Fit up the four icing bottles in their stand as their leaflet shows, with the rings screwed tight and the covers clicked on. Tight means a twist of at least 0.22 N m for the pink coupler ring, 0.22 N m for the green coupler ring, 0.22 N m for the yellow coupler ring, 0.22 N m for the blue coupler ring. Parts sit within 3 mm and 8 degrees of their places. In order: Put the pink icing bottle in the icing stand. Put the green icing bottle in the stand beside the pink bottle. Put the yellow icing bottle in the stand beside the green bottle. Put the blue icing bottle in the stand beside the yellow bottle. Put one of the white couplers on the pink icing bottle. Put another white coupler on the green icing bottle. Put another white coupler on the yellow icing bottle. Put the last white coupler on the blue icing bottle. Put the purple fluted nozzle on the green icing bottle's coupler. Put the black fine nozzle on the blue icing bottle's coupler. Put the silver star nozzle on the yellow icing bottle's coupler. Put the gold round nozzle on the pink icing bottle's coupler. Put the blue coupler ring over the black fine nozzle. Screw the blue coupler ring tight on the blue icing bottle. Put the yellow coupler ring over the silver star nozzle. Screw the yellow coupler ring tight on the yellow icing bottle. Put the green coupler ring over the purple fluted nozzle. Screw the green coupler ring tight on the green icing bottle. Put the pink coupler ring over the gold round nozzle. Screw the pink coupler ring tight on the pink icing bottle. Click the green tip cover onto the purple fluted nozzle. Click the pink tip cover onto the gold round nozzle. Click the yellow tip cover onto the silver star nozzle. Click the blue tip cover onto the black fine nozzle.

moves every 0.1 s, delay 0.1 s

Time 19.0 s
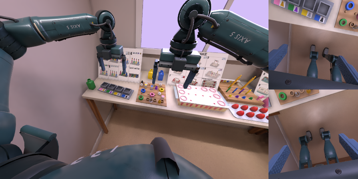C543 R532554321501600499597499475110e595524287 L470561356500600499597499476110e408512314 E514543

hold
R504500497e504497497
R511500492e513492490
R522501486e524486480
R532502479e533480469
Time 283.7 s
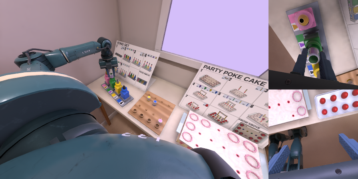C546 R610559229501600499579499438110e612532160 L457597381501600499597499524026e404542328 E538546

L500505501
hold
hold
L500501501
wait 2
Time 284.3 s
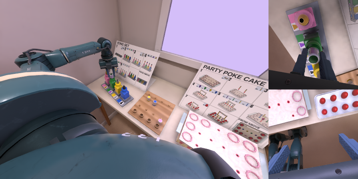C546 R610559229501600499579499438110e612532160 L457597381501600498597499524026e404542328 E538546

hold
hold
L500500500
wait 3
L500500501500500500515
L500500501500500500513
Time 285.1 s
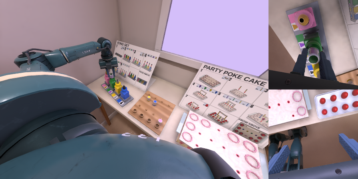C546 R610559229501600499579499438110e612532160 L456597381501600499597499524026e404542328 E538546

hold
hold
L500497499
L500491499
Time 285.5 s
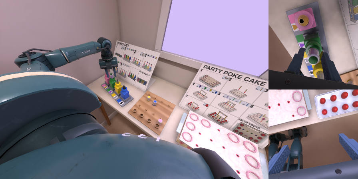C546 R610559229501600499579499438110e612532160 L456597381501600499597499524039e404542328 E538546

L503482497500501500500
L509472491500502500500
L518472483500503500500
L528488473500505500500
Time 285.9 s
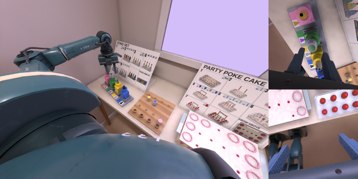C546 R610559229501600499579499438110e612532160 L461586377502600499598499521039e404541328 E538546

L536502466500506500503
L539508464500506501500
L539508465500506501496
L540507465499506500500
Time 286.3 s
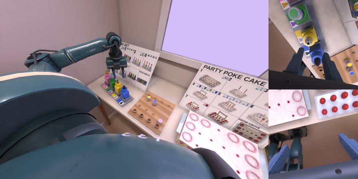C546 R610559229501600499579499438110e612532160 L477588362500600500599500512041e410546332 E538546

L539507464499506499495
L538510464500506499500
L537512465500506500500
L537513466500506500500e531517511
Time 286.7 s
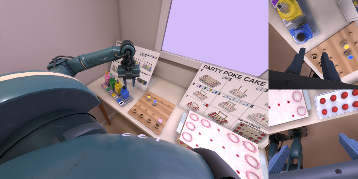C546 R610559229501600499579499438110e612532160 L494592346501600499600499503036e422555338 E538546

L536516465500506500500e533510511
L536518465500506500500e535509510
L536519466499506500500e539510508
L536519467499506499500e539512505
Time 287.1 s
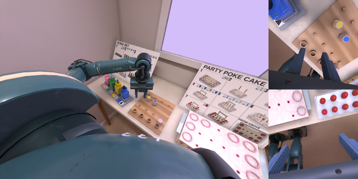C546 R610559229501600499579499438110e612532160 L511600331500600499600500494036e438560342 E538546

L536519467500506499500
L537519467500506500500e544514499
L536520468500505500500e544507498
L533520469500505500500e540507496
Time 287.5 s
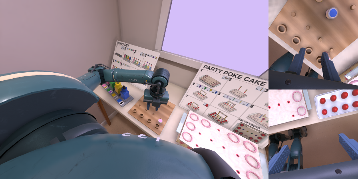C546 R610559229501600499579499438110e612532160 L527609316500600499599500485036e458565342 E538546

L525519474500504499500
L516518484500503499500
L508515492
hold
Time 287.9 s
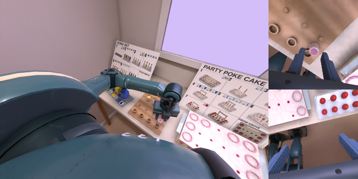C546 R610559229501600499579499438110e612532160 L535617308500600500598500481036e467569339 E538546

L500502499
hold
hold
L500507501
L499515501
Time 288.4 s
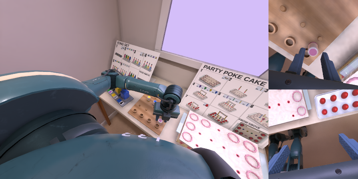C546 R610559229501600499579499438110e612532160 L535617308500600499598499481036e467569339 E538546

L499517501499500500500
L500514501
L500509501
hold
